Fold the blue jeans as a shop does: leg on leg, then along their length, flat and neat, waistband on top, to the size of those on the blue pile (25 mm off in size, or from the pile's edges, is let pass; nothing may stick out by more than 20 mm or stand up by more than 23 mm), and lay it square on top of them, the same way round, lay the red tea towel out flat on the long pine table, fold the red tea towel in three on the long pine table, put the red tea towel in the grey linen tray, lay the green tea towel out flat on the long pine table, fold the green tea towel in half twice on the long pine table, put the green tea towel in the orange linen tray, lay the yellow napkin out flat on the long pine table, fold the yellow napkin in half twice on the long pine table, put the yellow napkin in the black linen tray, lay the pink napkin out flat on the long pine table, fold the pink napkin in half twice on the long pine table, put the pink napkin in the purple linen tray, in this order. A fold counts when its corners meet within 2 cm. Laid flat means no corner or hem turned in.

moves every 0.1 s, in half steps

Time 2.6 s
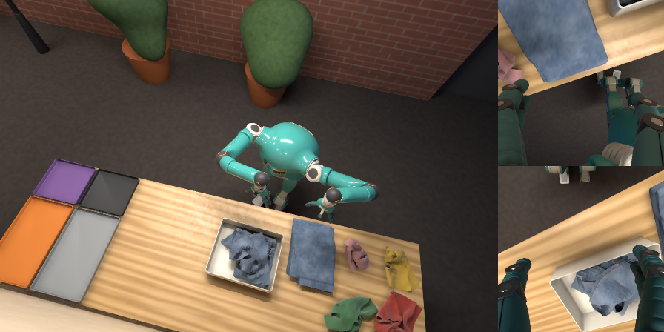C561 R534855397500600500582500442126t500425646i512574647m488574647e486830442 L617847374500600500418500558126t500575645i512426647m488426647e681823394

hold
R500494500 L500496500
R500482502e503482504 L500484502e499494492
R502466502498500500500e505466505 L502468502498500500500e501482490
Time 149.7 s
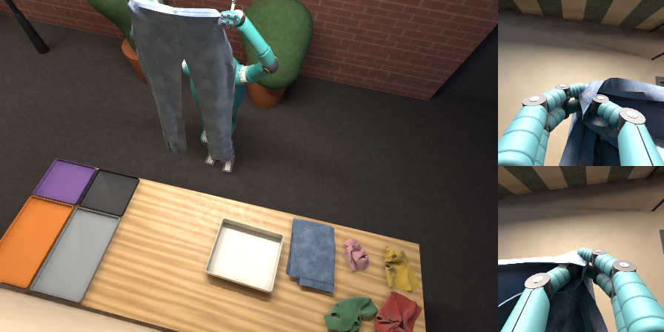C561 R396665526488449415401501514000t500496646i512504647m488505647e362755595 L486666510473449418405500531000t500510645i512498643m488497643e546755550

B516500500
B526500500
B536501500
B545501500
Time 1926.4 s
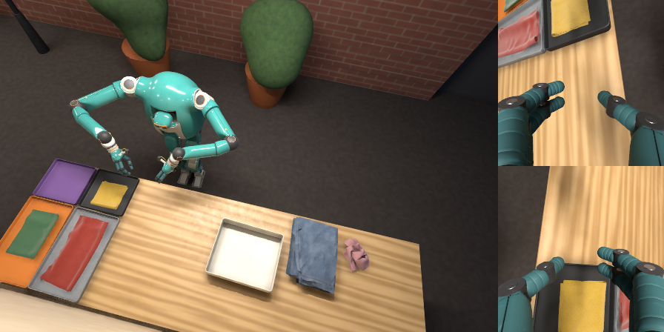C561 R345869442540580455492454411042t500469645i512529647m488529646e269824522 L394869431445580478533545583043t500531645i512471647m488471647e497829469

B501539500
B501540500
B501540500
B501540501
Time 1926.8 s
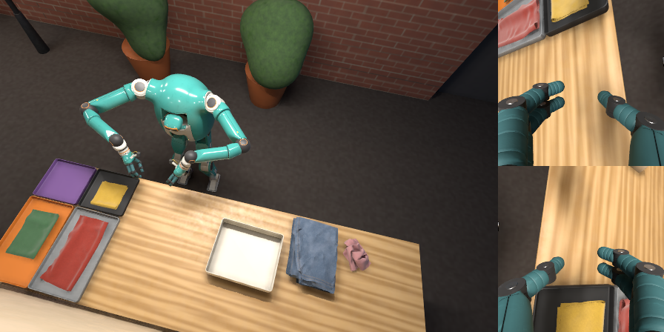C561 R362869438540580455492454411042t500469645i512529647m488529646e286824517 L411869427445580478533545583043t500531645i512471647m488471647e514829465

B501541501
B501541500
B501541500
B501541500
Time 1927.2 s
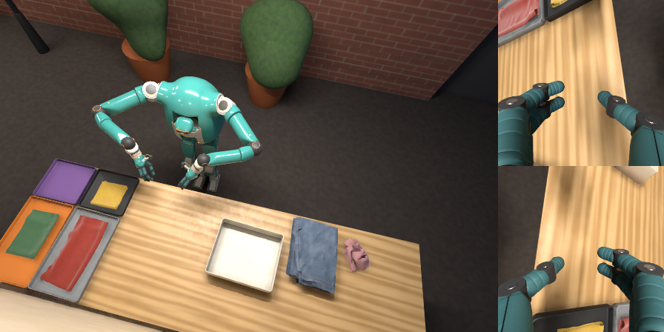C561 R380869434540580455492454411042t500469645i512529647m488529646e303824513 L429869423445580478533545583043t500531645i512471647m488471647e531829461

B501541500
B501540500
B501540501
B501540501
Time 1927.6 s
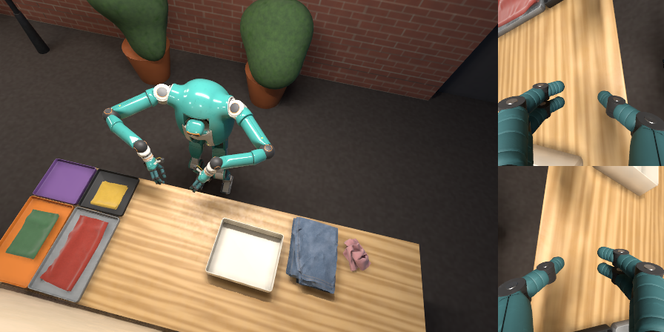C561 R397869429540580455492454411042t500469645i512529647m488529646e321824508 L446869418445580478533545583043t500531645i512471647m488471647e549829457

B501539500
B501539500
B501538500
B501537500
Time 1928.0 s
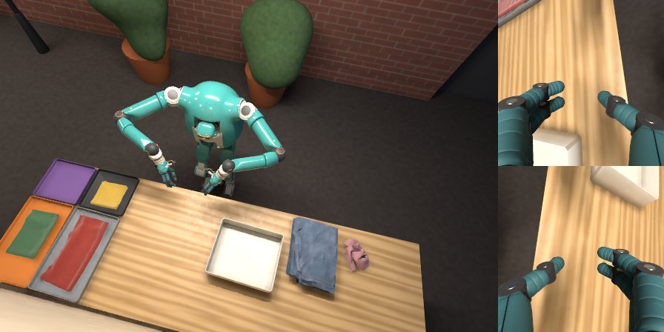C561 R413869425540580456493454411042t500469645i512529647m488529646e337824504 L463869414445580478532545583043t500531645i512471647m488471647e565829452

B501536500
B501536500
B501535500
B501534501
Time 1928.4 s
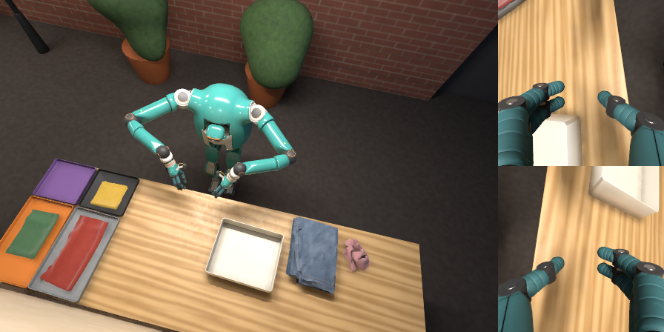C561 R428869421540580456493454411042t500469645i512529647m488529646e352824500 L478869410445580478532545583043t500531645i512471647m488471647e580829448

B501532501
B501531500
B501530500
B501529500
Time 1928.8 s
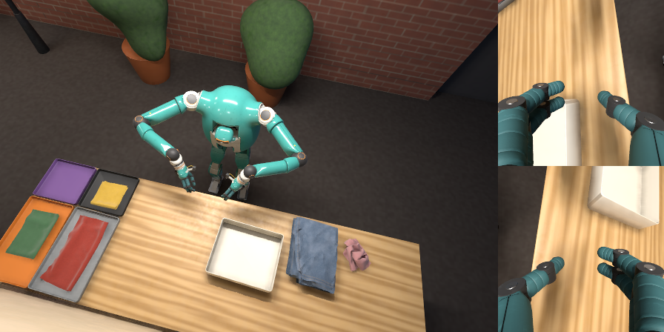C561 R442869418540580456493454411042t500469645i512529647m488529646e366824497 L491869407445580478532545583043t500531645i512471647m488471647e594829445

B501527500
B501525500
B501524500
B500523500
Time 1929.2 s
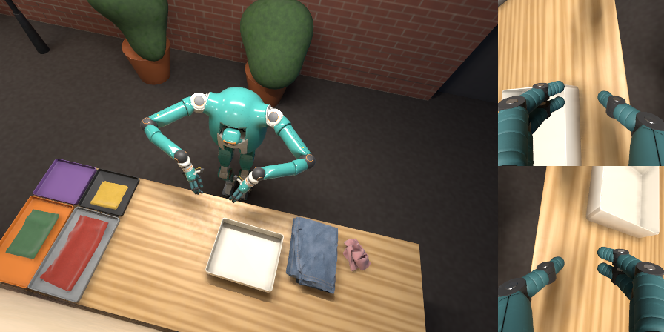C561 R453869415540580456493454411042t500469645i512529647m488529646e376824494 L502869404445580478532545583043t500531645i512471647m488471647e604829442

B500521500
B500519500
B501518500
B501516501
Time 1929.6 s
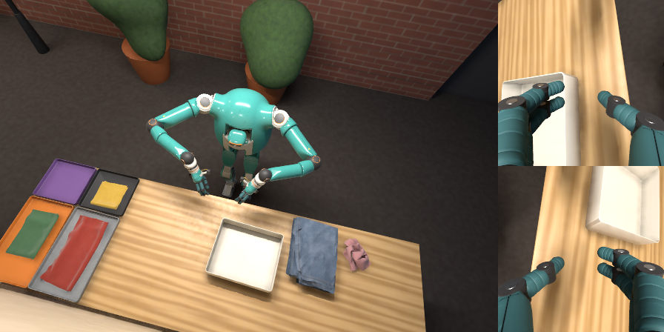C561 R461869413540580456493454411042t500469645i512529647m488529646e385824492 L511869402445580478532545583043t500531645i512471647m488471647e613829440

B500514501
B500512500
B500511500
B500509500
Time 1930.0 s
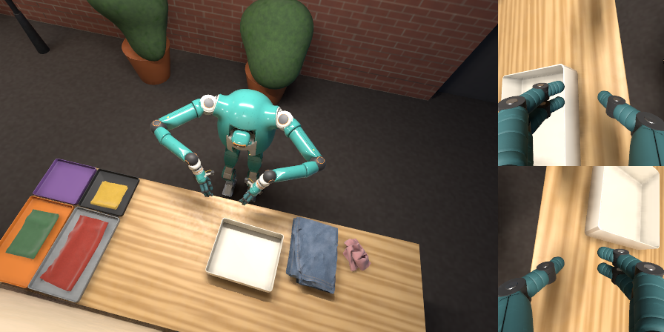C561 R467869411540580456493454411042t500469645i512529647m488529646e390824490 L516869401445580478532545583043t500531645i512471647m488471647e618829439

B500507500
B501505500
hold
hold
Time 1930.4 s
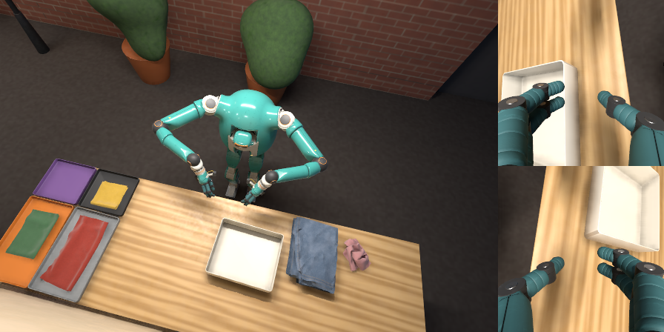C561 R469869411540580456493454411042t500469645i512529647m488529646e392824489 L518869400445580478532545583043t500531645i512471647m488471647e621829438

B500501500
B500503500
B500505500
B500507500
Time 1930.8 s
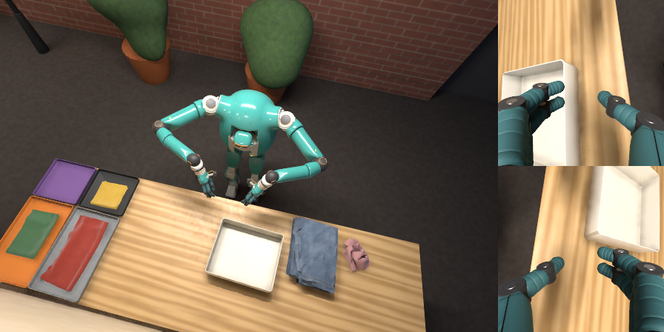C561 R470869410540580456493454411042t500469645i512529647m488529646e393824489 L519869400445580478532545583043t500531645i512471647m488471647e622829438

B500509500
B500511500
B500512500
B501514500
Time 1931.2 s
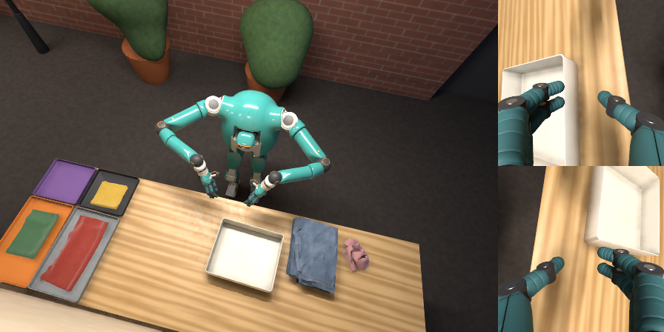C561 R474869409540580456493454411042t500469645i512529647m488529646e398824488 L524869399445580478532545583043t500531645i512471647m488471647e626829437

B501516500
B501517500
B501519500
B501521500
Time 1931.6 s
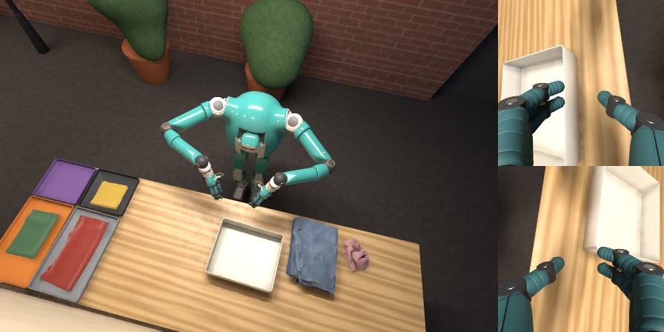C561 R481869407540580456493454411042t500469645i512529647m488529646e405824486 L531869396445580478532545583043t500531645i512471647m488471647e633829435

B501523500
B501524500
B501525499
B501527499
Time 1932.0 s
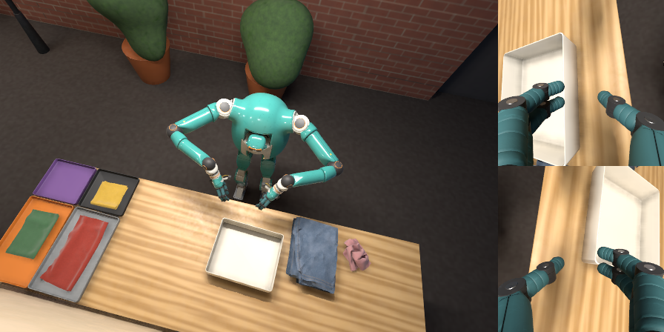C561 R491869405540580456493454411042t500469645i512529647m488529646e415824483 L541869394445580478532545583043t500531645i512471647m488471647e643829432

B501528500
B501530501
B501531500
B501532500
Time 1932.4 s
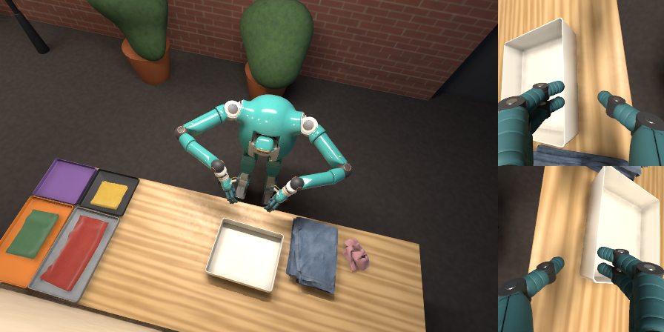C561 R504869401540580456493454411042t500469645i512529647m488529646e427824480 L553869390445580478532545583043t500531645i512471647m488471647e656829429

B501533500
B501535500
B501536500
B502536500
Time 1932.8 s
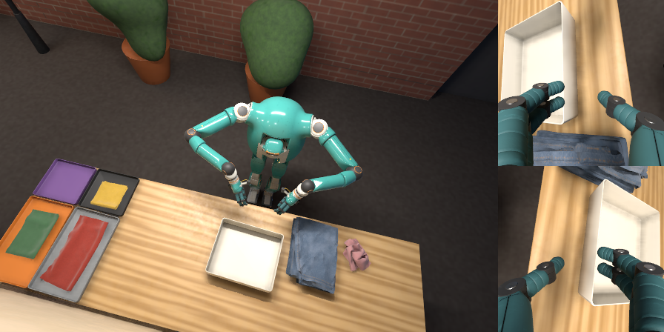C561 R518869398540580456493454411042t500469645i512529647m488529646e442824476 L568869387445580478532545583043t500531645i512471647m488471647e670829425

B502537500
B501538500
B501539500
B502539500
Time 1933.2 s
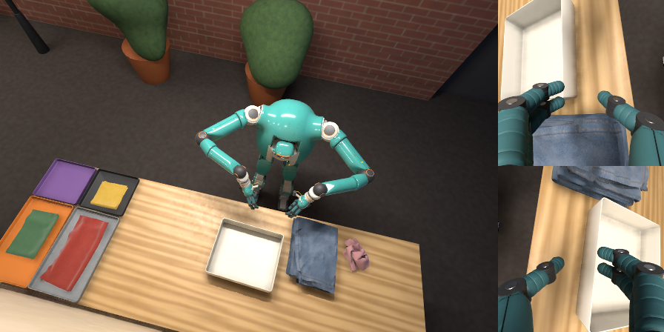C561 R534869393540580456493454411042t500469645i512529647m488529646e458825472 L584869383445580478532545583043t500531645i512471647m488471647e686829421

B502540499
B502540499
B501540500
B501541500
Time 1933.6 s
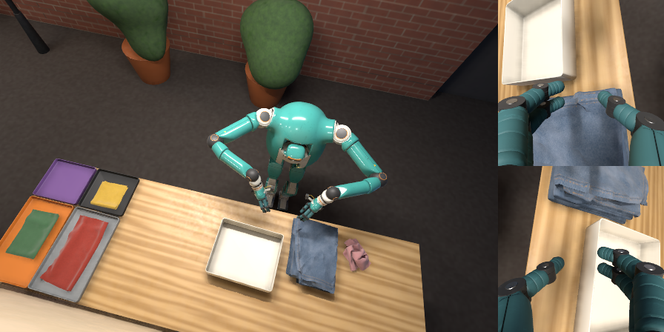C561 R551869389540580456493455411042t500469645i512529647m488529646e475824468 L600869378445580478532545583043t500531645i512471647m488471647e703829416

B501541500
B502541500
B502541500
B502541500
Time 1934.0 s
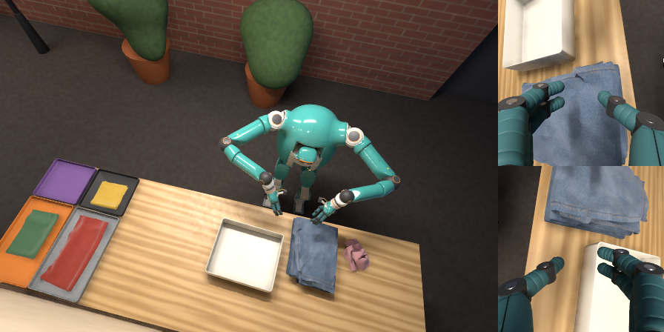C561 R568869384540580456493454411042t500469645i512529647m488529646e492824463 L618869373445580478532545583043t500531645i512471647m488471647e720829412

B501540500
B501540500
B502540500
B502540500
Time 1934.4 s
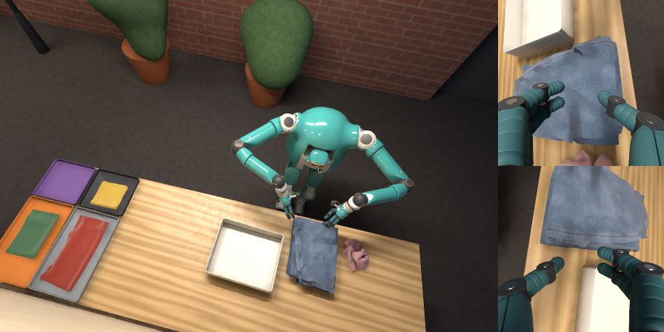C561 R585869380540580455493454411042t500469645i512529647m488529646e509824459 L635868369445580478532545583043t500531645i512471647m488471647e737829407

B501539500
B501538500
B502537500
B502537500
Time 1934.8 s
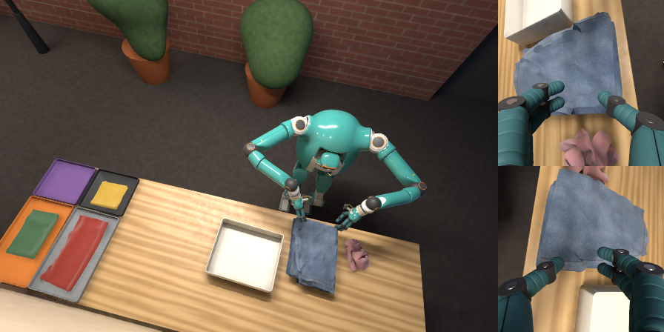C561 R601869376540580455493454411042t500469645i512529647m488529646e525824454 L651868365445580478532545583043t500531645i512471647m488471647e753829403

B501536500
B501535500
B501534500
B501533500
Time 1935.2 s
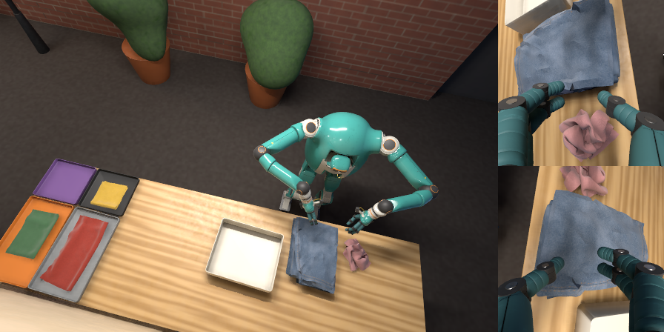C561 R616869372540580456493454411042t500469645i512529647m488529646e540824450 L666869361445580478532545583043t500531645i512471647m488471647e768829399

B501532500
B502531500
B502529500
B501527500
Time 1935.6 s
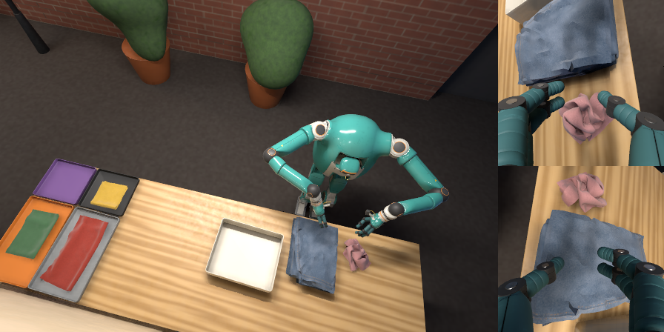C561 R629869368540580456493454411042t500469645i512529647m488529646e553824447 L679869357445580478532545583043t500531645i512471647m488471647e781829395

B501526500
B501525499
B501524499
B501522500
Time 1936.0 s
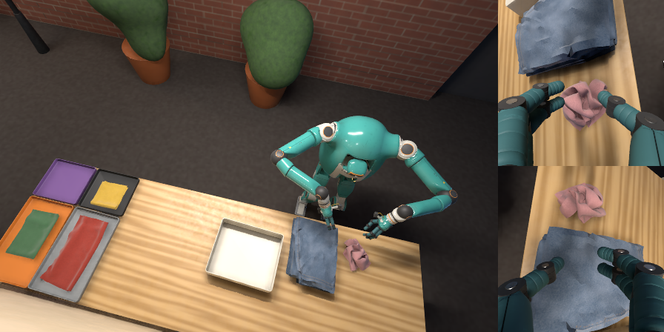C561 R640869365540580455492454411042t500469645i512529647m488529646e564824444 L689869354445580478533545583043t500531645i512471647m488471647e792829392

B500520501
B500518500
B501517500
B501515500
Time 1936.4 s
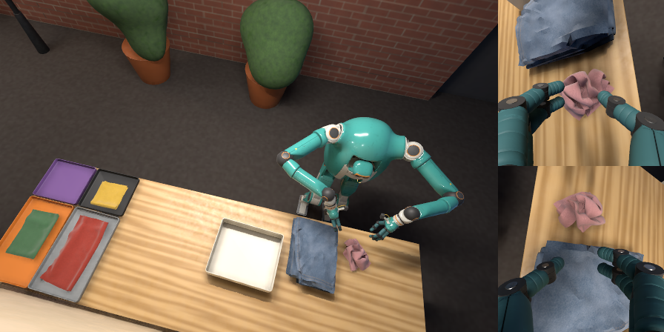C561 R648869363540580455493454411042t500469645i512529647m488529646e572824442 L697868352445580478532545583043t500531645i512471647m488471647e800829390

B501513500
B500512500
B500510500
B500508500
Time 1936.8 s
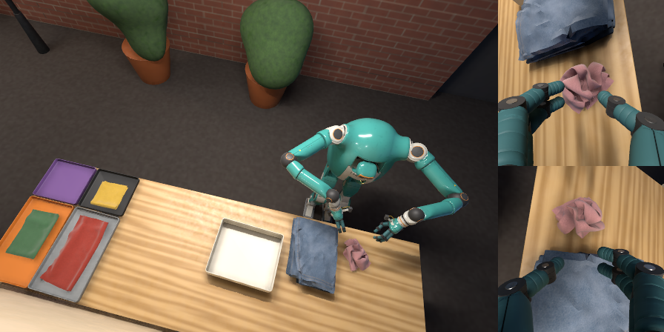C561 R653869362540580456493454411042t500469645i512529647m488529646e577824441 L702869351445580478532545583043t500531645i512471647m488471647e805829389

B500506500
B500504500
hold
hold
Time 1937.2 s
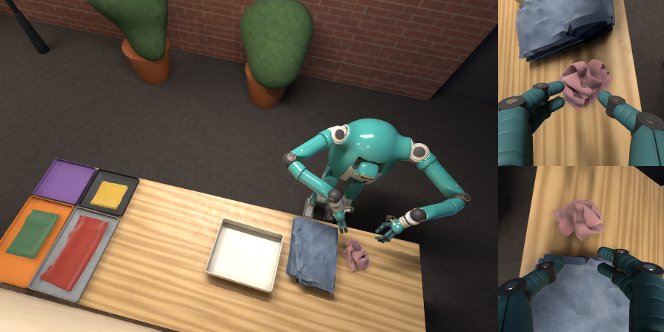C561 R655869361540580456493454411042t500469645i512529647m488529646e578824440 L704869350445580478532545583043t500531645i512471647m488471647e806829389

hold
B500502500
B499506500
B497513500
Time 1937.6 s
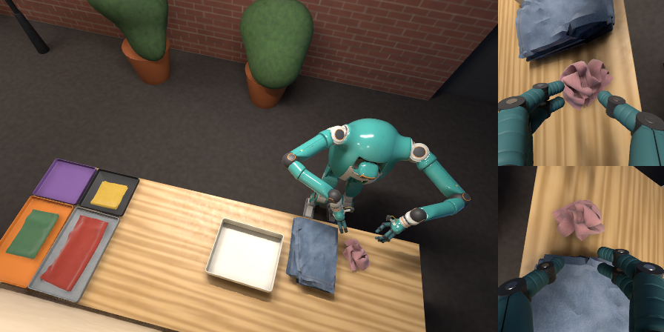C561 R655869361540580456492454411042t500469645i512529647m488529646e579824440 L705869350445580478533545583043t500531645i512471647m488471647e807829389

B496519499
B495525499
B494529499
B493532499
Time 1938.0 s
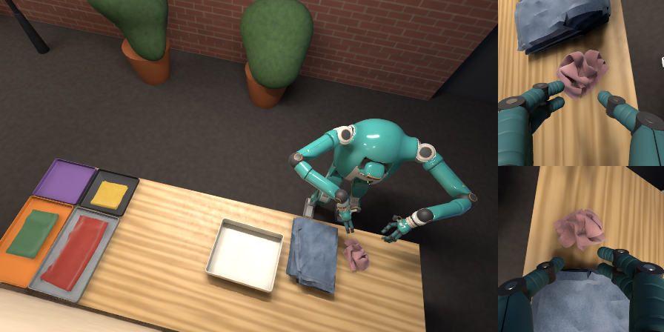C561 R665869361540580455492454411042t500469645i512529647m488529646e590824440 L715869350445580478533545583043t500531645i512471647m488471647e817829388

B493534499
B493534499
B493534499
B493532499
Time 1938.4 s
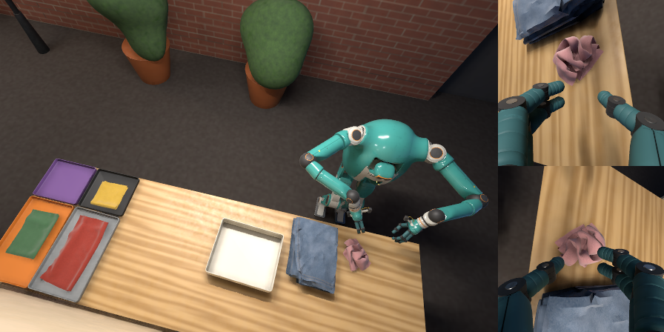C561 R680869361540580455492454411042t500469645i512529647m488529646e605824441 L730869350445580478533545583043t500531645i512471647m488471647e832829388

B494528499
B495523499
B497518500
B498512500
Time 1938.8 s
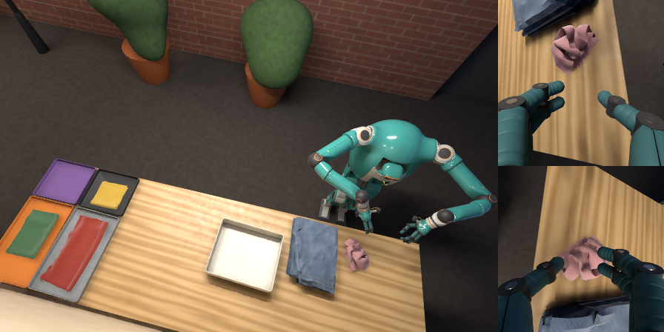C561 R691869361540580455492454411042t500469645i512529647m488529646e615824440 L741869350444580478533545583043t500531645i512471647m488471647e843829387

hold
hold
hold
hold
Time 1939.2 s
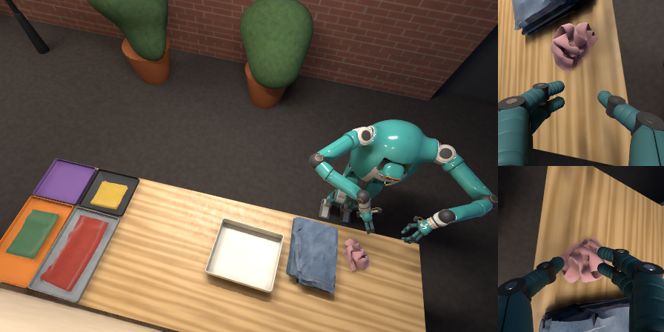C561 R692869361540580455492454411042t500469645i512529647m488529646e617824440 L741869350445580478533545583043t500531645i512471647m488471647e844829387

hold
R501502498t500498500i500503500m500503500 L500504490t500503500i500497500m500497500
R499506496t500489500i500511500m500511500 L493508479t500511500i500489500m500489500
R500514492498502500500t500481500i500519500m500519500 L481514465498498499500t500511500i500489500m500488500
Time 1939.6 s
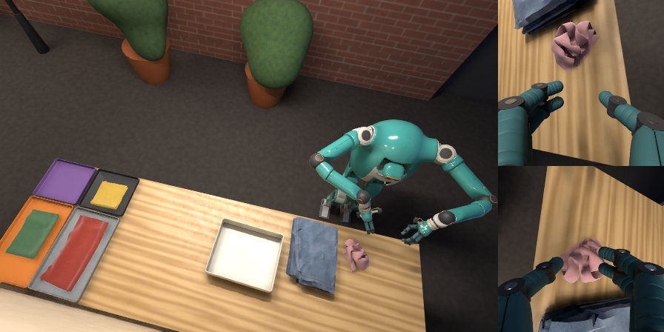C561 R692870360540580455492454411048t500467646i512532647m488532646e617825440 L741869347444580478533545583049t500534645i512468647m488468647e843830386

R502518489496502501500t500475500i500525500m500525500 L475518457i500491500m500491500
R501524485496502501500t500477500i500523500m500523500 L471526447496498499500
R499530480496502501500i500515499 L468532442496498499500
R499534480496502501500m500507500 L462534443495498497500
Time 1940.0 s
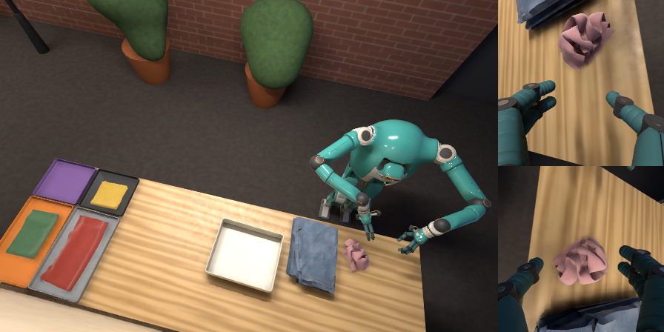C561 R692875357538579452491452413102t500440646i512559647m488559647e618828439 L735875336446580476533547582065t500542645i512459647m488459647e834833382

R499534480495502503500t500498500 L458532446493498498500
R499532478495504503500 L457534451494498499500
R499534478496504501500 L458540454496496499500
R498538476496502501500 L457540459494496499500
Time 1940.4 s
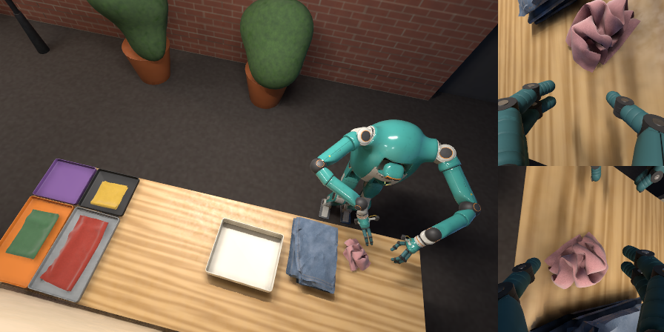C561 R692882352536578449490449414106t500438646i512561646m488561647e620833437 L726883325447580472532549581066t500542645i512459647m488459647e821838379

R498542476494502501500 L456542463493498498500
R496544476494502501500 L452546464495498497500
R497542478494504501500 L449550469496496499500
R497538478 L453546476496496499500
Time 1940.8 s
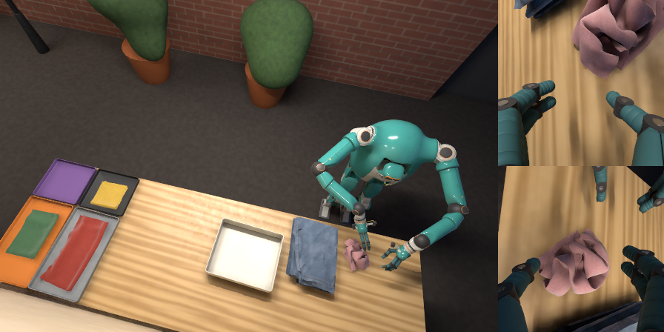C561 R691891347534576446489446417106t500438646i512561646m488561647e623839435 L715893317449580469531551580066t500542645i512459647m488459647e807842377

R499536480497502503500 L462536480496498499500
R498526484 L474526486
R500518490 L484520492498498499500
L491510496
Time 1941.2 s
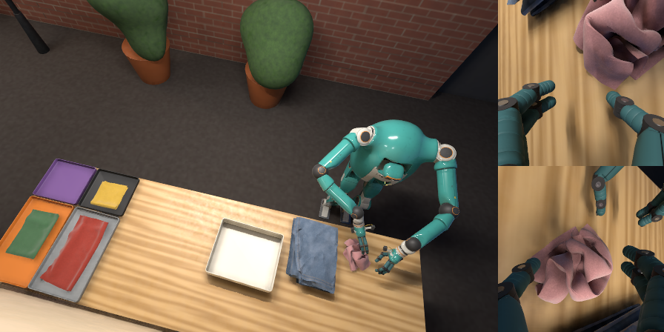C561 R691897343533576444489444418106t500438646i512561646m488561647e625842433 L709899314450580467531552579066t500542645i512459647m488459647e798844378

L496502499498500500500
hold
hold
R500504498 L496504499
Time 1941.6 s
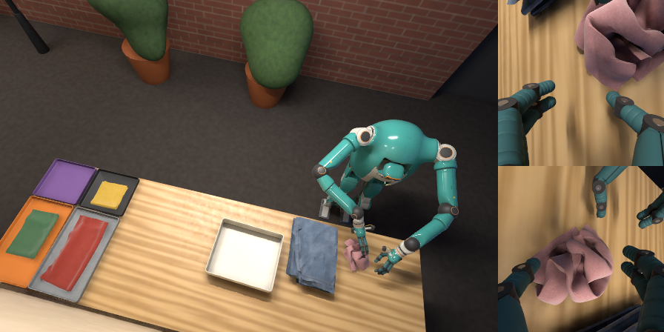C561 R691898343533576444489444418106t500438646i512561646m488561647e625842433 L709899314450580466531553579066t500542645i512459647m488459647e798845378

R499508496 L491510498
R499514496 L487514499
R499520494 L485518497
R499522494 L485522497
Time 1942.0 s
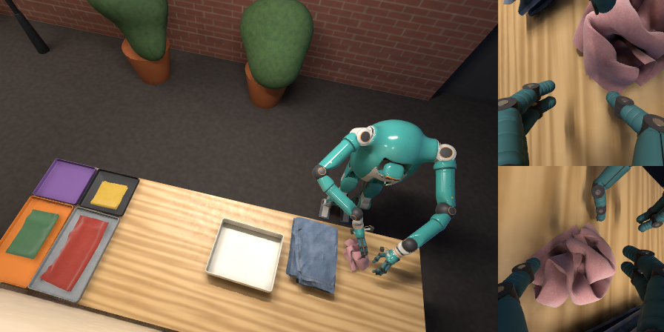C561 R691900342533576444489444418106t500438646i512561646m488561647e626844433 L706902313450580466531553579066t500542645i512459647m488459647e794846379

R497522495 L489522498
R495522495 L491524498
R495520497 L493526496
R497518497 L496522499
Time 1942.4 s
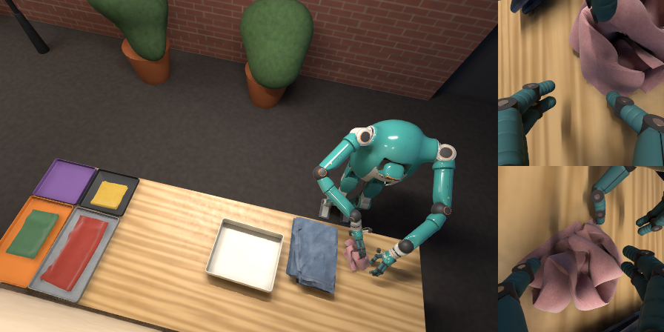C561 R690905341533576444489445418106t500438646i512561646m488561647e627846433 L704908313450580466531553579066t500542645i512459647m488459647e790848380

R499514496 L500512498
L500506500
hold
hold
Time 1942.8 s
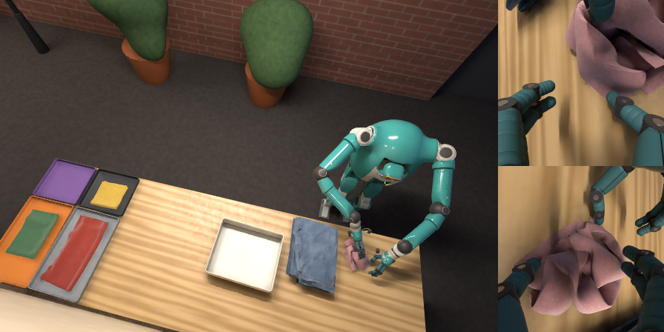C561 R690907341533576444489445417106t500438646i512561646m488561647e627847432 L704909313450580466531553579066t500542645i512459647m488459647e789849380

Rt500500499
hold
L500502500
R500502500
R502502500 L498504500
R502504500
L498504500
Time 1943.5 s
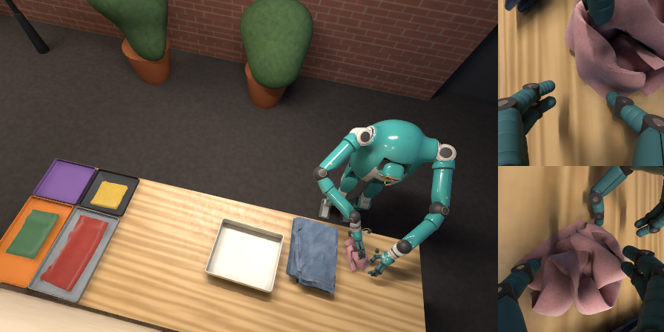C561 R690907341533576444489445418105t500439645i512561646m488561647e628847432 L704910313450580466531553579065t500541645i512459647m488459647e789849381

Rt500499501 L500504500
hold
Lt500502501
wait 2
L501504496t500503500
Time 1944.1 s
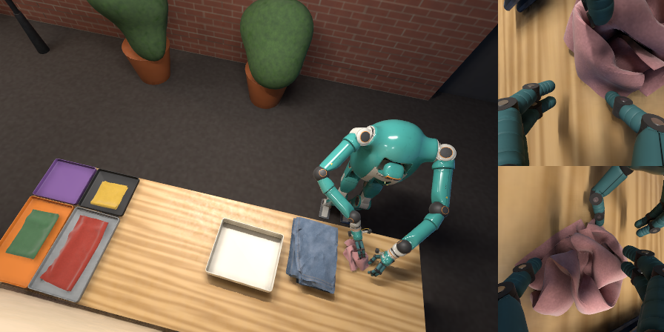C561 R690907341533576445489445417104t500439646i512561646m488561647e628847432 L704910313450580466531553579064t500540646i512459647m488459647e788849381

R500502498 L504504491t500504500
R500502498498500499500t500497499 L510504483500498500500
L519504475
R500502500 L526506469498496500500
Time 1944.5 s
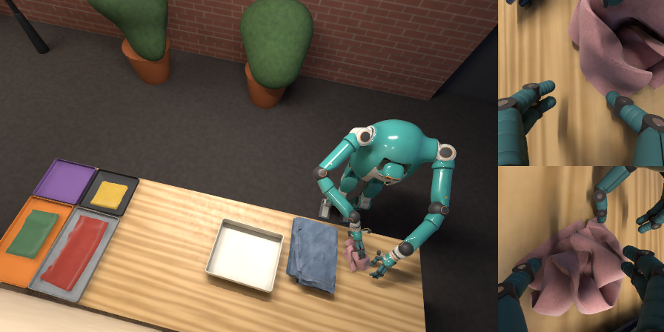C561 R690907341534576444489445418105t500439646i512561646m488561647e627847432 L706910310450580466530553580065t500541645i512459647m488459647e788849381

R500502502498498500500 L529508468
R502502501 L534510469500496498500t500504500
R503502503498498500500t500497500 L537510475500496498500
R503502503498496500500 L541512482498496499500
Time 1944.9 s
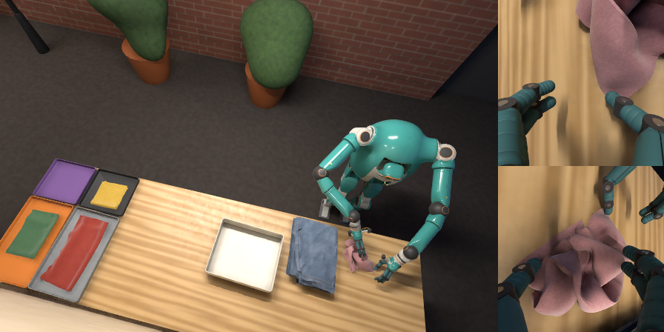C561 R690907342535575444490444418105t500439646i512561646m488561647e627847433 L712910304451580465528553580064t500540645i512459647m488459647e788848380

R501502504t500496499 L544512487498496499500
R501504506500496500500 L548512493500496498500t500506501
R504504507 L550514496500496498500t500508501
R504502507500496500500t500495499 L551514498500496498500
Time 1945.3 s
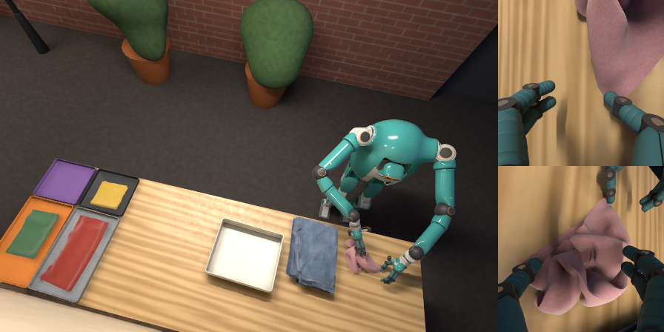C561 R691907343536575445492444418105t500439645i512561646m488561647e627847433 L721911303452579463525553581062t500538645i512459647m488459647e796849380

R504502507500496500500 L552514502500496498500t500510501
R502502508500496500500 L550514504500496498500t500511501
R502502510500496500500t500495499 L547514507500496498500t500512501
R504502507 L546516512500496498500t500513501
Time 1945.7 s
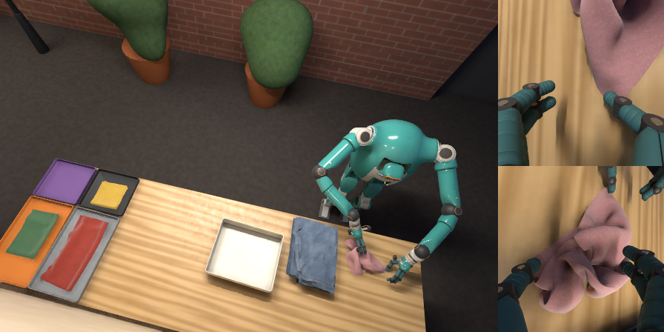C561 R692907345538575446494444418106t500438645i512561646m488561647e626846434 L730911305453579461522553582062t500538645i512459647m488459647e807849380

R503502505500496500500 L543516516500496498500t500514501
R503502505 L542514521500496498500t500515501
R501502506498496500500 L541514527500496498500
R502502508 L542514531501496498500t500516500
